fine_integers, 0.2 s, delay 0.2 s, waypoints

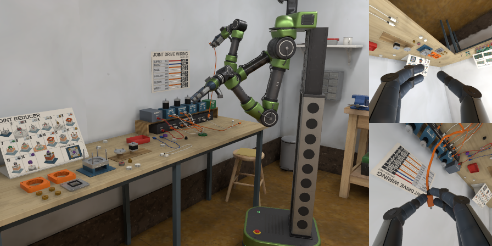R 525 -203 1438, 76 -10 -65, -23 89 -40, 7, tips 0 -14 144, 12 7 147, -12 12 146. L 494 497 1170, 69 41 -60, -34 91 23, 25, tips 0 21 145, 12 -21 146, -12 -20 146. Base. Camera 139 2093 1443, 24 -94 -24, -97 -25 0
52472,-20259,143778,-4854,22470,-3583,671,0,-1427,14414,1152,722,14672,-1151,1186,14587,49396,49700,116970,-2691,22368,4570,2484,0,2147,14522,1152,-2054,14628,-1151,-2040,14637,0,0,0

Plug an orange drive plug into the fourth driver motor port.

52721,-29027,143837,-3754,22840,-4228,0,0,-690,14167,1152,-95,14346,-1152,671,14416,49390,49714,116964,-2747,22386,4569,2537,0,2197,14499,1151,-2089,14626,-1151,-2122,14631,-3,-22,7
